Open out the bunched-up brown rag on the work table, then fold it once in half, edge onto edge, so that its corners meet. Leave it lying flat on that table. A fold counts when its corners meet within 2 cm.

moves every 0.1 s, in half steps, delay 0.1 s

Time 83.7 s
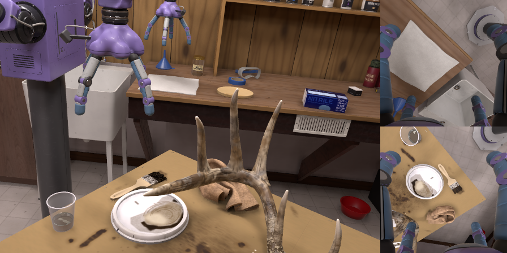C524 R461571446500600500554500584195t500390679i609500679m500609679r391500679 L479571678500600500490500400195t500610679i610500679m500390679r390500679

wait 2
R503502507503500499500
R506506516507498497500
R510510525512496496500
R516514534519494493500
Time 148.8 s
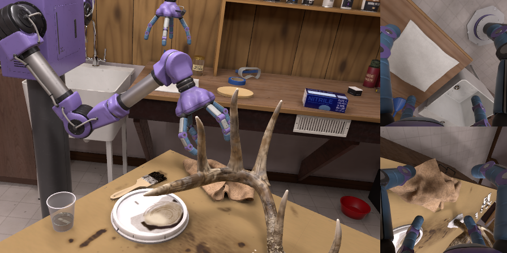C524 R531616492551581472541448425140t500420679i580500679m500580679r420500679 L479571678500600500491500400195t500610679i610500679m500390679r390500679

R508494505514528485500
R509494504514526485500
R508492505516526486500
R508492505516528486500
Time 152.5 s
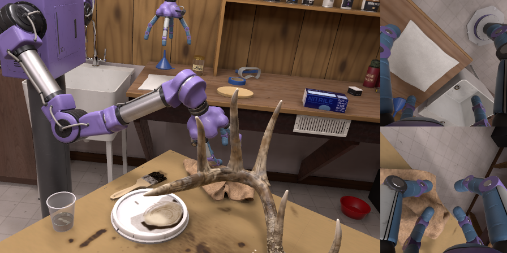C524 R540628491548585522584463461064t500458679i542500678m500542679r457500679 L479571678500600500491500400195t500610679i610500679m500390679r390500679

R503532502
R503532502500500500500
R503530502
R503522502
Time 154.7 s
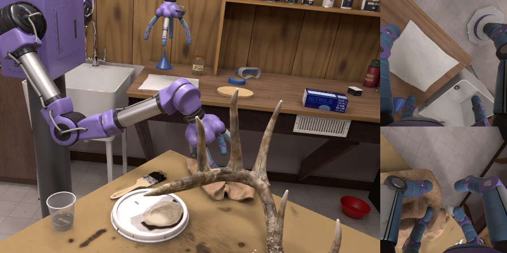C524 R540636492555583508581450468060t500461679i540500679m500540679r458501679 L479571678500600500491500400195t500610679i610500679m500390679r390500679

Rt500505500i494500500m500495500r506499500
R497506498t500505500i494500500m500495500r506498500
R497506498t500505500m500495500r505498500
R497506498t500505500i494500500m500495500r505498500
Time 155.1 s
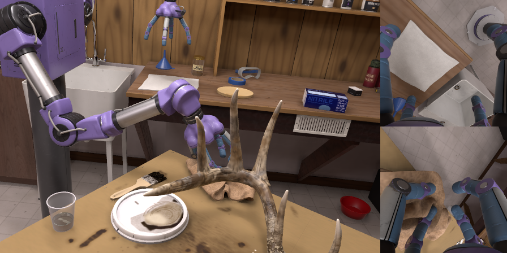C524 R539636492555583508581450468047t500467679i534500679m500534679r466502679 L479571678500600500491500400195t500610679i610500679m500390679r390500679

R496506500t500505500i494500500m500495500r505498500
R496506500t500505500i494500500m500495500r505498500
R496506500t500505500i494500500m500495500r505497500
Rt500505500i494500499m500494500r505497500
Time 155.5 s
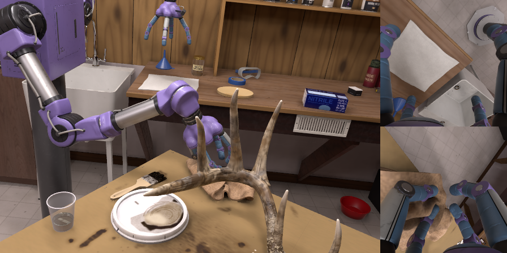C524 R539637491555583508581450468036t500473679i528500679m500529679r472503679 L479571678500600500491500400195t500610679i610500679m500390679r390500679

R497504498t500505500i494500500m500494500
R495504497t500505500i494500500m500494500r504497501
R494504498t500505500i495500500m500494500r504498501
R496504500t500505500i494500500m500494500r504498501
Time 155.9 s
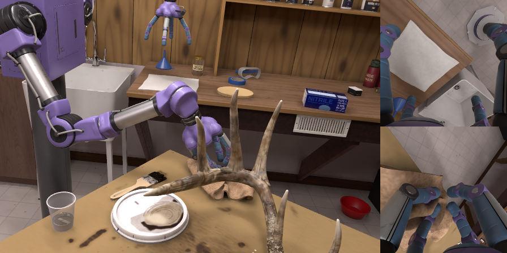C524 R538637491555583508581450468023t500479679i521500679m500522679r477502679 L479571678500600500491500400195t500610679i610500679m500390679r390500679

R496504500t500505500i494500500m500494500r505497500
R497504498t500505500i494500500m500494500r506497500
R497506498t500505500i493500499m500494499r506497500
R497506498t500506500i493500499m500493499r505497500
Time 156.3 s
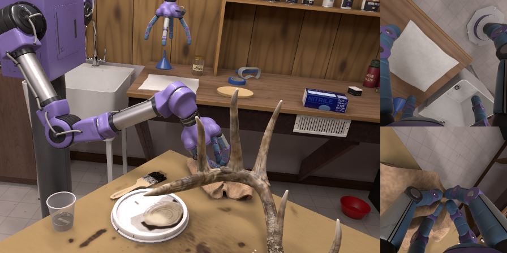C524 R537638491555583508581450468011t500485679i515500680m500516680r483503679 L479571678500600500491500400195t500610679i610500679m500390679r390500679

R496504500t500506499i494500499m500494499r506497499
R496504500t500507499i494500500m500494500r507497499
R496506500t500508498i492500500m500493499r508496498
Rt500509498i491500500m500491500r503496498
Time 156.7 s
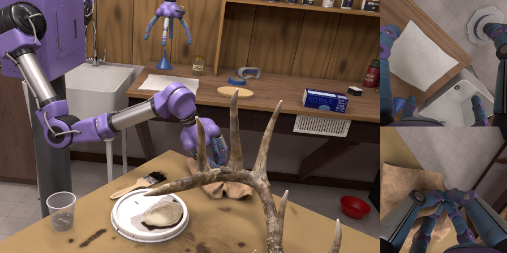C524 R537638491555583508581450468005t500488681i511500681m500512681r485504681 L479571678500600500491500400195t500610679i610500679m500390679r390500679

Rt500511498i490500498m500490499
Rt500513496i487500494m500485495r512495494
Rt500521487i469500483m500471482r528495484
Rt500531478i455500470m501456469r541495473
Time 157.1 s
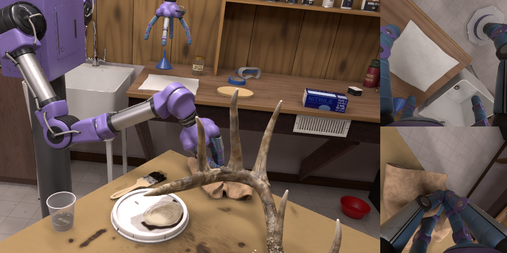C524 R536638491555583509581450468002t500490683i510501683m499511684r485506681 L479571678500600500491500400195t500610679i610500679m500390679r390500679

Rt500534474i450499464m501452463r544494467
R499494494t500534475m501453464
R498478492t500534476
R499466487t500534476
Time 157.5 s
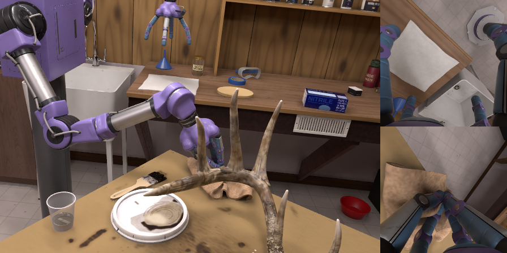C524 R536637490555583509581450468000t500489682i508500683m499509683r487505680 L479571678500600500491500400195t500610679i610500679m500390679r390500679

R499458487
R498456484
R500456486
R499462487
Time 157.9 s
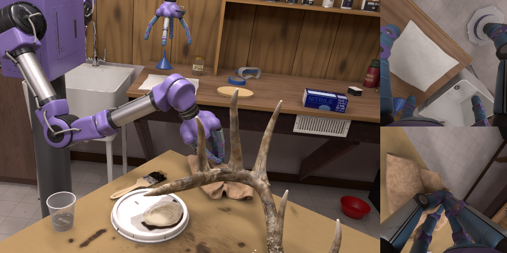C524 R536629487555583508581450468000t500489682i508500683m499509683r487505680 L479571678500600500491500400195t500610679i610500679m500390679r390500679

R499466490
R500476493
R499490497
hold
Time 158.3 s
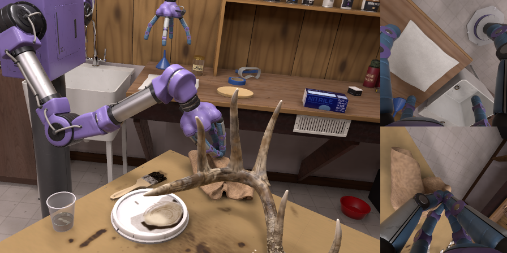C524 R536623485555583509581451468000t500489682i508500683m499509683r487505680 L479571678500600500491500400195t500610679i610500679m500390679r390500679

hold
hold
R502480494500498500500
R503458485499494497500
R505434477498492496500
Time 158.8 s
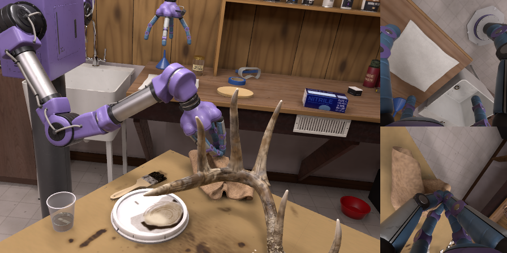C524 R536620484555583509581450469000t500489682i508500683m499509683r487505680 L480571678500600500491500400195t500610679i610500679m500390679r390500679

R506420473496490495500
R507410471497490493500
R505410470497490493500
R505410470496490495500
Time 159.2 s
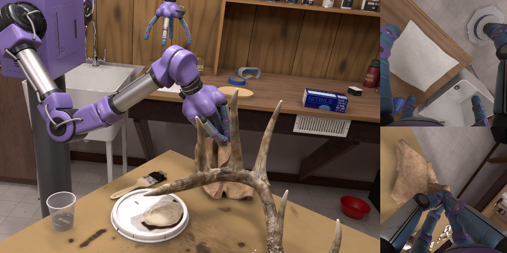C524 R537603479558581511581446475000t500489682i508500683m499509683r487505680 L479571678500600500491500400195t500610679i610500679m500390679r390500679

R507408471496490495500
R510410470494490494500
R512412470492490495500
R516416472490492493500
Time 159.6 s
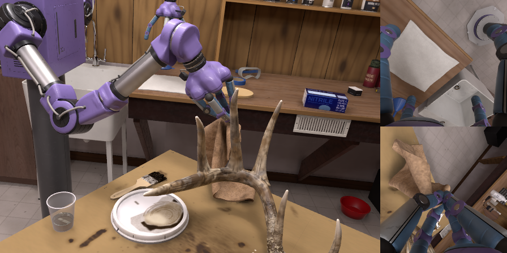C524 R539583472560579513580442484000t500489682i508500683m499509683r487505680 L479571678500600500491500400195t500610679i610500679m500390679r390500679

R519418474489494495500
R519418474487492494500
R521418475487492494500
R520418473487494494500
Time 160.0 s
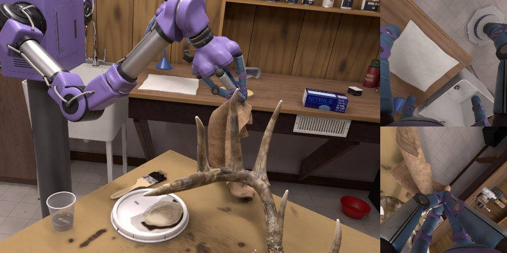C524 R543565466562578510578438494000t500490682i508500683m499509683r487505680 L480571678500600500491500400195t500610679i610500679m500390679r390500679

R520418473487494494500
R519420474485494493500
R519420474485494493500
R525424473485494493500
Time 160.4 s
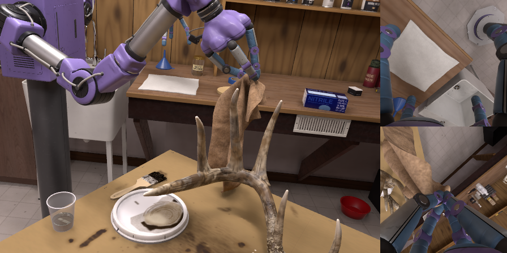C524 R547548461565576506576435504000t500490682i508500683m499509683r487505680 L479571678500600500491500400195t500610679i610500679m500390679r390500679

R528432471485494493500
R533448471484494492500
R537462472484494492500
R540472471484494492500
